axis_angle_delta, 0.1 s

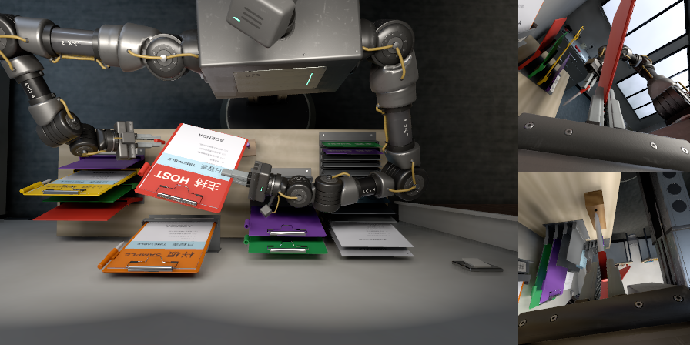R 234 -384 1056, -1 81 -58, -100 -6 -6, 11. L 357 -156 1180, -28 -96 -2, -68 18 71, 3. Base. Camera 390 -56 2106, -4 -1 -100, 6 100 -1

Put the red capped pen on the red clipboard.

right position: -0.4 -5.6 3.1; rotation: 0.24 0.14 -0.96 13.0; gripper: 0.0
left position: -1.2 -3.5 -2.6; rotation: -0.31 -0.94 0.13 12.0; gripper: 0.0
base: 0.0 0.0 0.0
